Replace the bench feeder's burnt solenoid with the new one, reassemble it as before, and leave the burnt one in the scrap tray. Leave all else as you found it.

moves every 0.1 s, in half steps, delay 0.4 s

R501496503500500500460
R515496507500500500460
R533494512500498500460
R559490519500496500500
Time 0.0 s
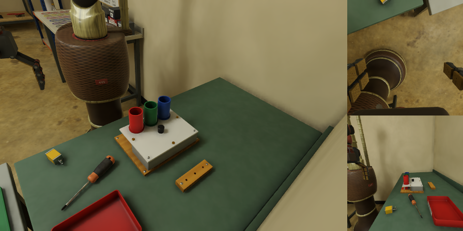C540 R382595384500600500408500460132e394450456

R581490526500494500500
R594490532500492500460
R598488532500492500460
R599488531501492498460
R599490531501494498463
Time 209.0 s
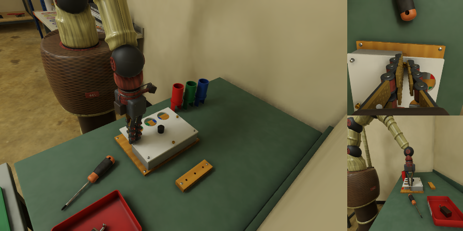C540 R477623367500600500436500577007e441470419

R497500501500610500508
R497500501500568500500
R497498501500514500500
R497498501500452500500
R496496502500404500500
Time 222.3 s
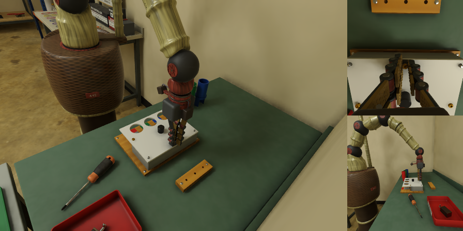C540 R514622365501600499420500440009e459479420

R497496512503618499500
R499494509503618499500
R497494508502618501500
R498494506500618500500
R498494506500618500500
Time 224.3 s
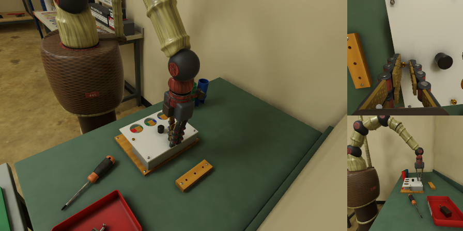C540 R513622366499600500434500575015e460480420

R496496500500382500500
R497496501502382501500
R497498501502382501500
R500498500501382498500
R500496500501382498500
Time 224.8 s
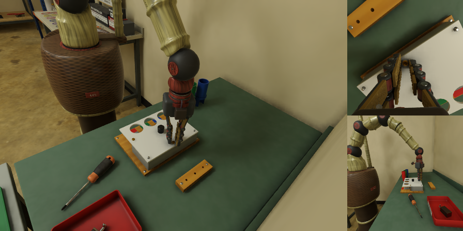C540 R513622366500600499403500475015e460479420

R497494501500382500500
R497496501500384500500
R499496502501384498500
R499496502501382498500
R499496502500382500500
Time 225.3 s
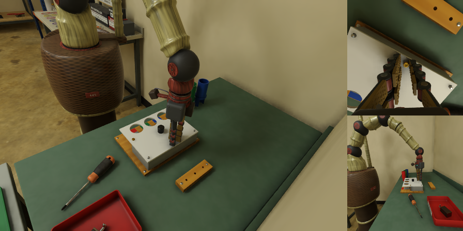C540 R513622366500600500481500402015e460480420

R499496502498382499500
R499496502501382498500
R498496503501382498500
R496498502500382500500
R496498502500390500492
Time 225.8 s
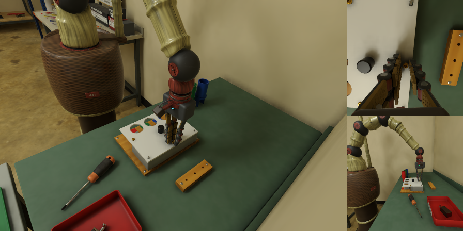C540 R513622366500600501580501440015e460480420

R498498503500432500500
R499496502500476500500
hold
R499496502
R501496503499500497500
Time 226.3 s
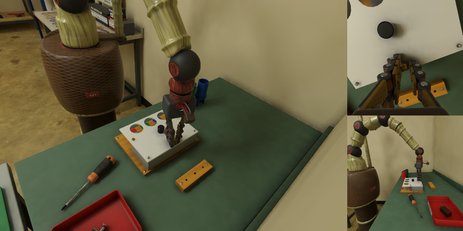C540 R513622366499600500590500544015e460480420

hold
hold
hold
R501496503501550498500
R502496501501600498500
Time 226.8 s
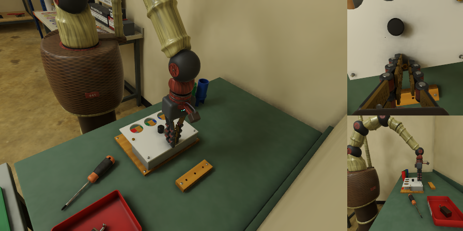C540 R513622366499600500585501553009e460480420

R502496501500618500500
R500496500498620499500
R499496502498620499500
R497496501498620499500
R497496501500620500500
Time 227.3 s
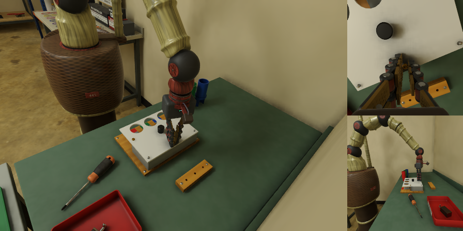C540 R513622366500600500598500520009e460480420

R494496501500618500500
R494496501500618500500
R493496503500618500500
R492496505500618500500
R492496505500618500500
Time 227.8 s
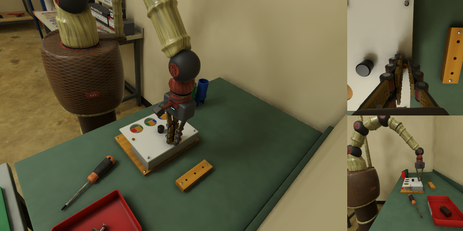C540 R514622365500600500560500420009e460480420

R491496506500618500500
R492496509502618501500
R492496509502618501500
R493496510502618501500
R493496510502618501500
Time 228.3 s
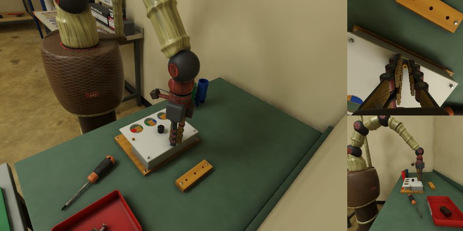C540 R514622365501600499454500411009e460480420

R495496511502618501500
R497494508500618500500
R497494508500618500500
R498494506500618500500
R498494506503618499500
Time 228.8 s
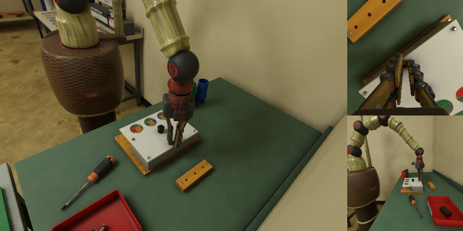C540 R513623365500600499400500503008e460480420

R498494506501618498500
R498494506500618500500
R498494506502618501500
R498494506502610501507
R498494506500568500500
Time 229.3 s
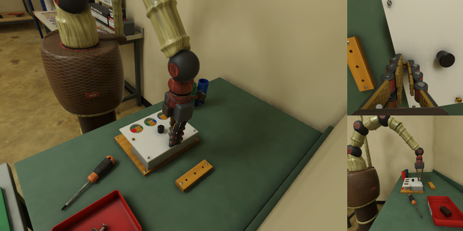C540 R513623365500600500459500591007e460480420

R497494508500514500500
R496494507502452501500
R493494503502404501500
R494494501500384500500
R496492502501380498500
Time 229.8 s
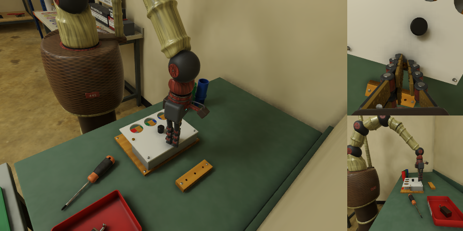C540 R513623365500600500552500586009e460480420

R497492501502380501500
R497494501502382501500
R499496502501382498500
R499496502501382498500
R497496501500384500500
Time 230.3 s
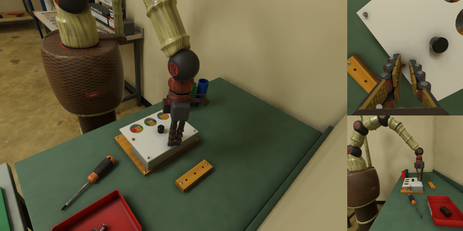C540 R513622366500600500474500597015e460480420

R496496500500384500500
R496498500500382500500
R497496501502382501500
R497496501502382501500
R500496500501382498500
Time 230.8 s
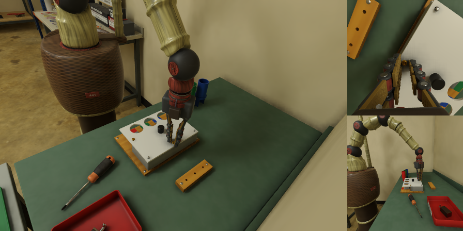C540 R513622366500600499402500519015e460479420

R500496500501382498500
R497496501500382500500
R497496501500384500500
R499496502501384498500
R499496502501382498500
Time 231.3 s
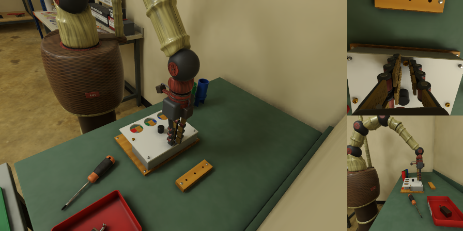C540 R513622366500600500440500420015e460480420

R499496502500382500500
R499496502500382500500
R499496502501382498500
R499496502501382498500
R497496501500382500500
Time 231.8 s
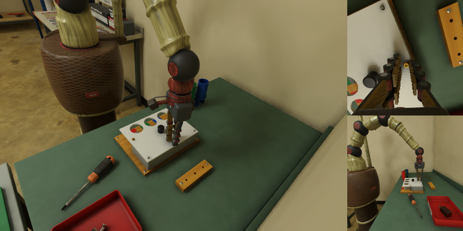C540 R513622366500600501546500411015e460480420

R496498502500382500500
R498498503501392498492
R498498503501432498500
R497498501498474499500
hold
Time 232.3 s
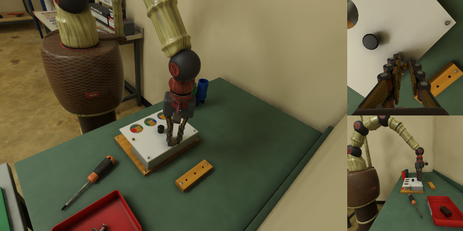C540 R514622366499600500600501503015e460480420

hold
hold
hold
hold
hold
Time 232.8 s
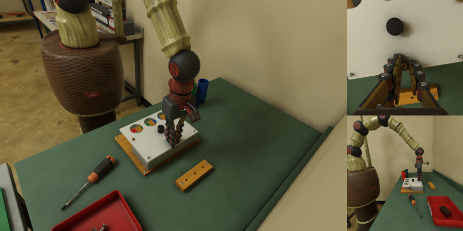C540 R513622366499600500585501553012e460480420

R501496503501550498500
R501496503501600498500
R501496503500618500500
R499496502500620500500
R499496502498620499500
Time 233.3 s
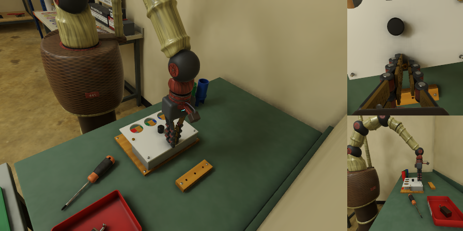C540 R513622366499600500585501553009e460480420

R497496501498620499500
R496496502500620500500
R496496502500620500500
R495496504500618500500
R493496503500618500500
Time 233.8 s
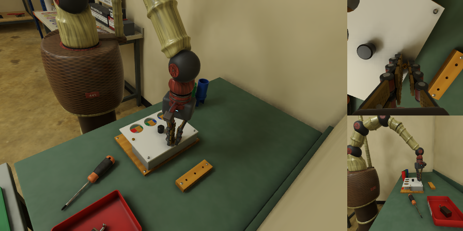C540 R514623366500600500589500454009e460480420

R492496505500618500500
R494496506500618500500
R493496507500618500500
R493496507500618500500
R495496508500618500500
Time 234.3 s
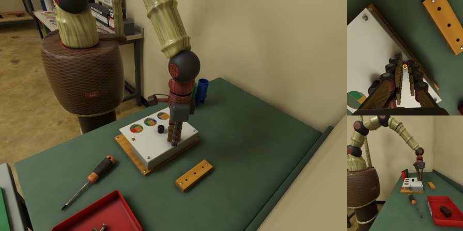C540 R514623365500600499497499400009e460480420

R496496507503618499500
R497496508503618499500
R497496508500618500500
R497496508500618500500
R497496508500618500500
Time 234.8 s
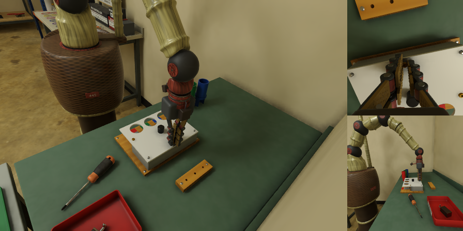C540 R513623365500600499409499459008e460480420

R498496506500618500500
R498496506500618500500
R498496506500618500500
R498496506500618500500
R498496506500618500500
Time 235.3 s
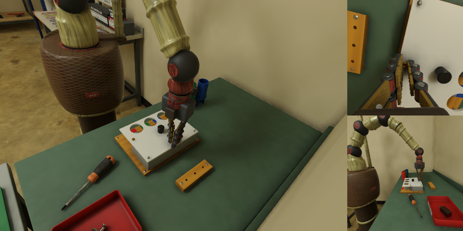C540 R513623365500600499424500564008e460480420

R498496506501610498507
R498496506501568498500
R498496506502514501500
R497494508502452501500
R496494507502404501500
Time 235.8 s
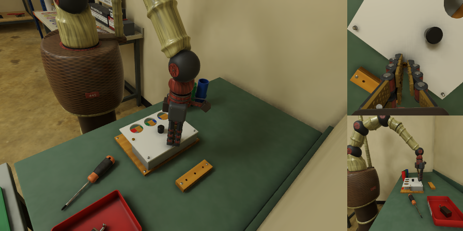C540 R513623365499600499525501597008e460480420

R496492507503384499500
R496490507503380499500
R496490507503380499500
R499492502501380498500
R500492500501380498500
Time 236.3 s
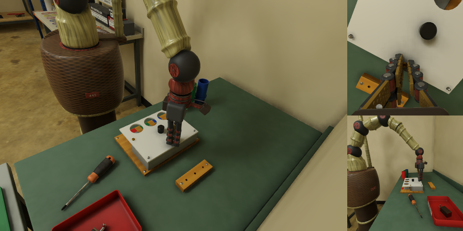C540 R513623365499600499519501598007e460480420

R502492501500380500500
R499494502500380500500
R496498500501382498500
R494498498503382499500
R496496500500382500500
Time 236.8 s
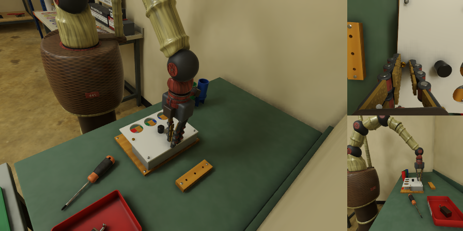C540 R513622366500600500420500560015e460480420

R500496500500382500500
R499496502500382500500
R499496502500382500500
R498496499500384500500
R498496499500384500500
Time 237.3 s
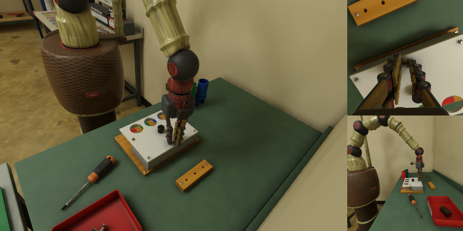C540 R513622366500600500411500454015e459479420

R499496502501382498500
R499496502501382498500
R499496502500382500500
R499496502500382500500
R499496502500382500500
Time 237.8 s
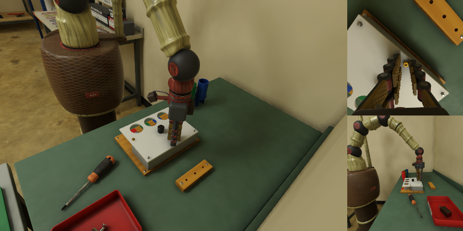C540 R513622365500600500503500400015e460480420

R496496502500382500500
R498496503501382498500
R498498503501384498500
R497498501500392500492
R497500501500430500500
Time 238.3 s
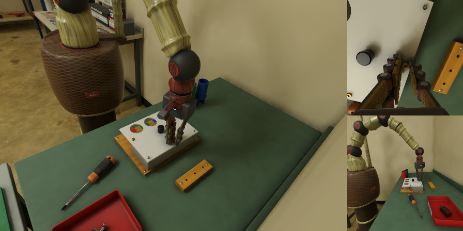C540 R514622366500600500591500459015e460480420

hold
R496500502500496500500
hold
hold
hold
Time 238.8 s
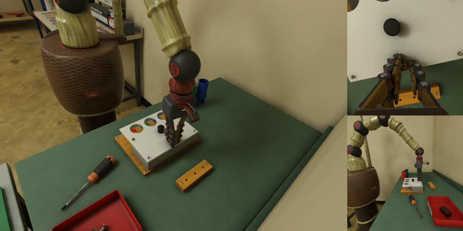C540 R514622366499600500586500552015e460480420

hold
R500498504501550498500
R501498503501600498500
R501498503500618500500
R501498503498620499500
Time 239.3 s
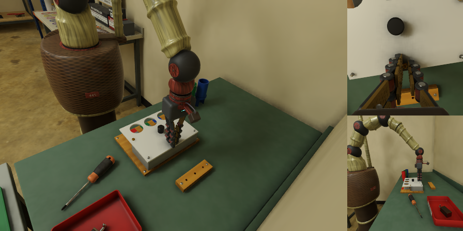C540 R513623365499600500585501553009e460480420

R499498502498620499500
R498498503501620498500
R496498502501622498500
R496498502500622500500
R495498504500620500500
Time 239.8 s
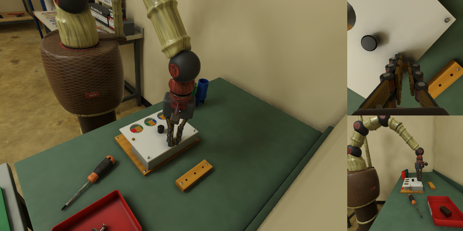C540 R513623365500600500597500476009e460480420

R495498504500618500500
R494498506500620500500
R494498506500620500500
R496498507500618500500
R496498507502618501500
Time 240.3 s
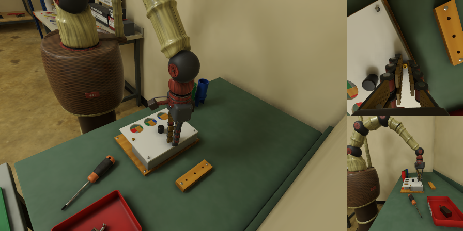C540 R514623365500600500520499402009e460480420

R495498508503620499500
R495498508501620498500
R497498508500620500500
R497498508500618500500
R497498508500618500500
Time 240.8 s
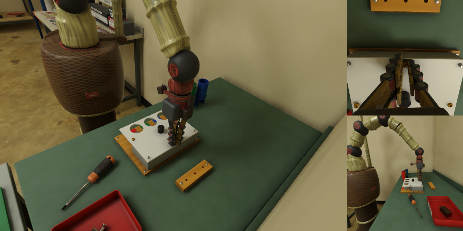C540 R513623365500600499421499439008e460480420

R497498508501620498500
R498498506501620498500
R498498506503618499500
R498498506503618499500
R498498506500620500500
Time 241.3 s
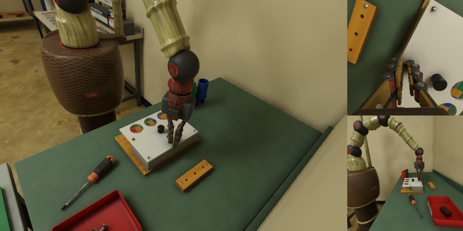C540 R513623365499600499411500545007e460480420

R498498506500620500500
R498498506500610500508
R498498506500568500500
R498498506500514500500
R496496507503454499500
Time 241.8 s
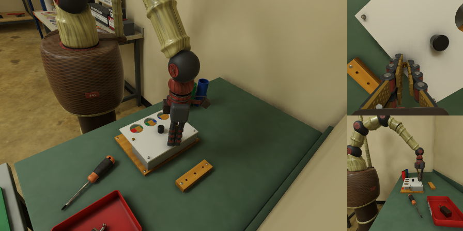C540 R513623365500600500502500600007e460480420

R496494507503406499500
R495494504500386500500
R497494501500382500500
R497494501502382501500
R498494499503382499500
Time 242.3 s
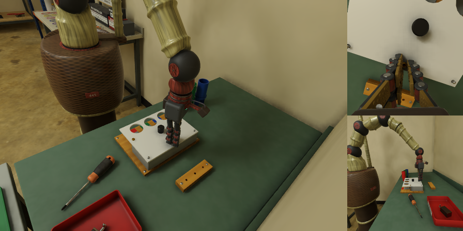C540 R513622366500600500538500592010e460480420

R500494500501382498500
R499496502501382498500
R497496501500382500500
R497496501500382500500
R497496501501382498500
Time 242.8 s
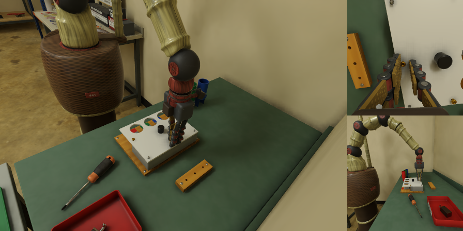C540 R513622366499600500435499576015e460480420

R497496501501382498500
R496496500500382500500
R497496501500382500500
R500496500500384500500
R500496500500384500500
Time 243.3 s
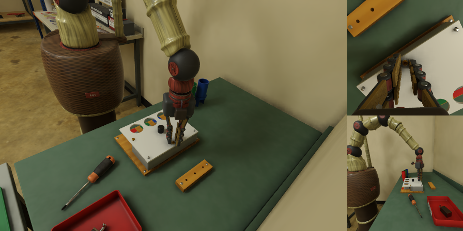C540 R513622366500600500403500474015e460479420

R497496501500382500500
R497496501500382500500
R499496502500382500500
R499496502500382500500
R499496502500382500500
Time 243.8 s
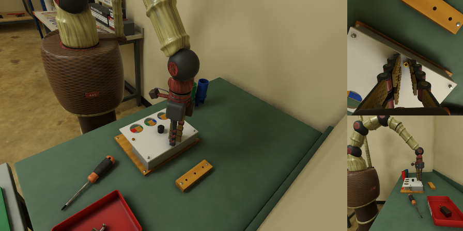C540 R513622366500600500481500402015e460480420

R499496502501382498500
R498496503501384498500
R496496502500384500500
R496498502500382500500
R499500502500390500491
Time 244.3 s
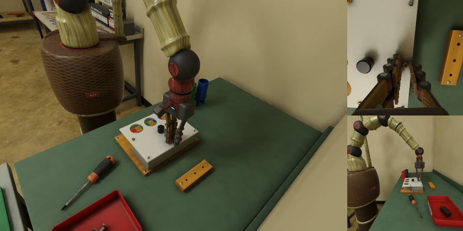C540 R514622366500600500580500440015e460480420

R499502502500432500500
R497500501500474500500
R497500501
R499500502
hold
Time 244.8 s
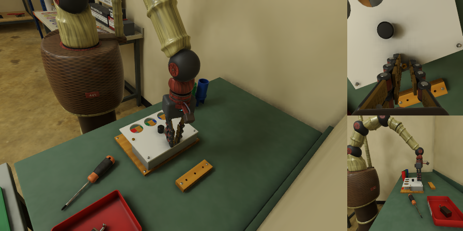C540 R514622366500600500590500543015e460480420

hold
hold
hold
R501500503501550498500
R501500503501600498500
